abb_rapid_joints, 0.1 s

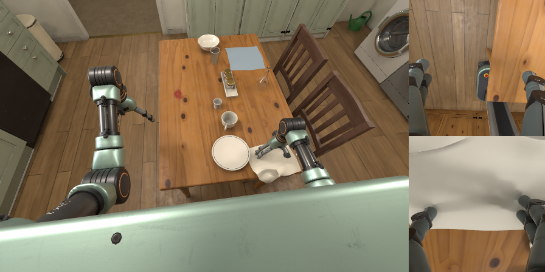R joints -1 21 86 22 -85 -103, 408 -372 771, 0 1 -100, -19 98 1, 115, tips 0 -67 145, 12 65 146, -12 66 147. L joints 27 0 87 0 -113 90, 544 237 950, 0 0 -100, 0 -100 0, 126, tips 0 75 145, 12 -74 147, -12 -74 147. Torso joints 813. Camera 118 -9 1555, 47 -6 -88, -12 -99 0
T_ROB_R: MoveAbsJ [-1.2,21.5,85.6,22.3,-84.5,-102.8], vmax, fine, tool0;
T_ROB_R: g_MoveTo 115.3;
T_ROB_R: Set_thumb [0.0,-66.7,145.3];
T_ROB_R: Set_index [11.5,65.3,146.4];
T_ROB_R: Set_middle [-11.5,65.9,146.5];
T_ROB_L: MoveAbsJ [26.6,0.0,86.5,-0.1,-113.1,90.0], vmax, fine, tool0;
T_ROB_L: g_MoveTo 126.1;
T_ROB_L: Set_thumb [0.0,75.2,145.4];
T_ROB_L: Set_index [11.5,-74.1,146.5];
T_ROB_L: Set_middle [-11.5,-74.1,146.5];
Set_torso [812.5];

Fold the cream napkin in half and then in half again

T_ROB_R: MoveAbsJ [-0.8,21.1,84.2,21.9,-83.4,-103.3], vmax, fine, tool0;
T_ROB_R: g_MoveTo 115.0;
T_ROB_R: Set_index [11.5,64.7,146.1];
T_ROB_R: Set_middle [-11.5,65.8,146.6];
